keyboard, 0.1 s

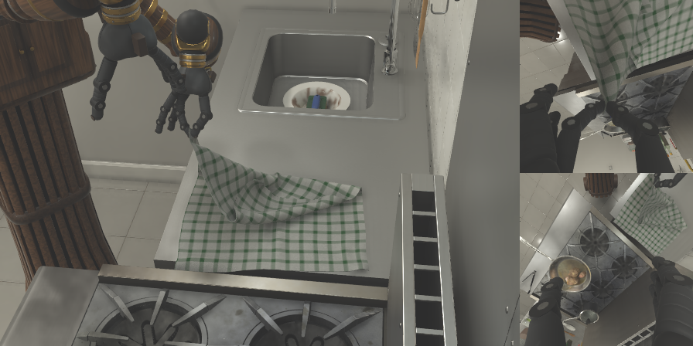R -236 642 985, 0 100 0, 80 0 60, 126, tips 0 -75 145, 23 74 147, 0 74 147, -23 74 147. L -197 941 1286, -7 90 -44, 87 -16 -47, 0, tips 0 7 145, 23 -78 145, 0 -5 148, -23 -78 145. Camera 1225, -3 64 77, 100 4 0

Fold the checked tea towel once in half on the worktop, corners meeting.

-
